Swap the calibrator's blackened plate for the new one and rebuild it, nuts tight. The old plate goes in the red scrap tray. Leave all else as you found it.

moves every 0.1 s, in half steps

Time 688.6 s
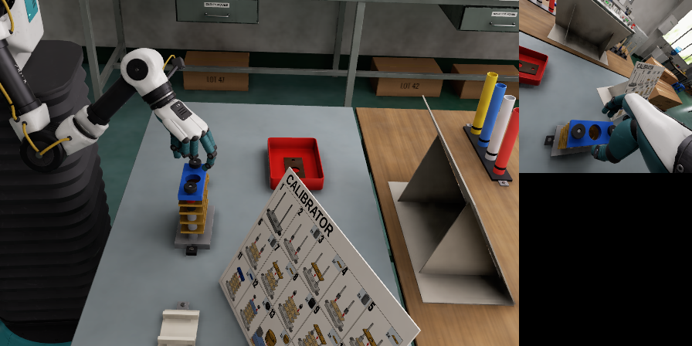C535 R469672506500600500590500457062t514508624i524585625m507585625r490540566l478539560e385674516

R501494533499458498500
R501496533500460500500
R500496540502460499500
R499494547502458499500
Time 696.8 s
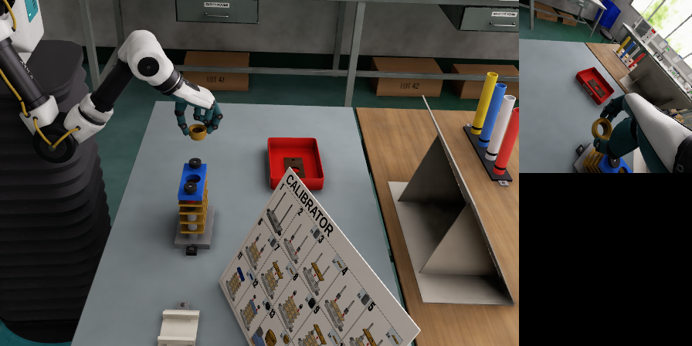C535 R469669533500600500594500534036t515520624i524571625m506572625r490543556l478542551e388674527

R498490432500526500500
R498496432500526500500
R498498432500526500500
R499498429500526500500
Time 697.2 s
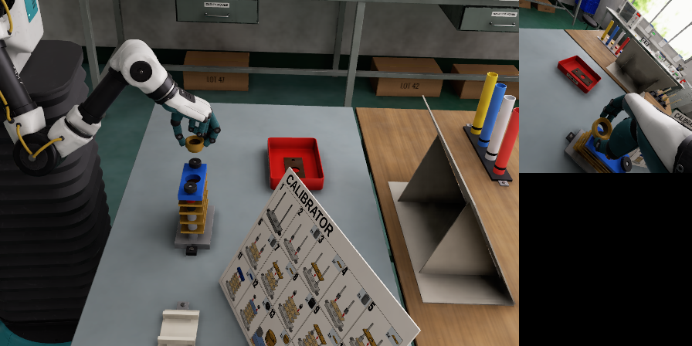C535 R469669519500600500598500517036t515520624i524571625m506572625r490543556l478542551e385672510

R499498429500526500500
R500498431500526500500
R499502445500520500500
R499506462499514498500
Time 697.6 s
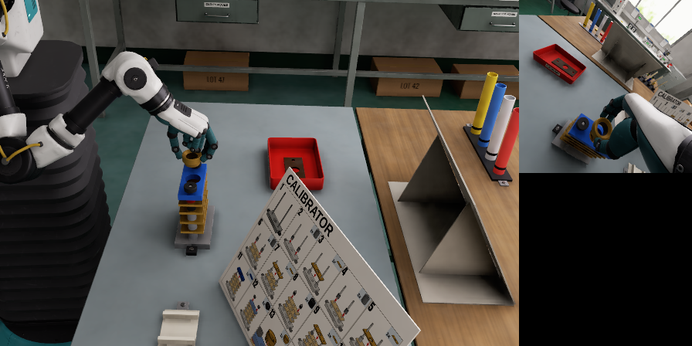C535 R468670506500600501600500502036t515520624i524571625m506572625r490543556l478542551e379666493

R499514480497508499500
R500520491
R501524497
R500520500500500500500
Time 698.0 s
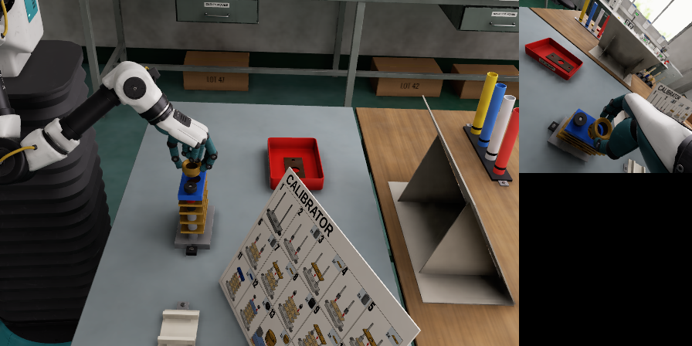C535 R469675504500600500600500499036t515520624i524571625m506572625r490543556l478542551e376666491

R499514503
hold
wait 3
R501496502
hold
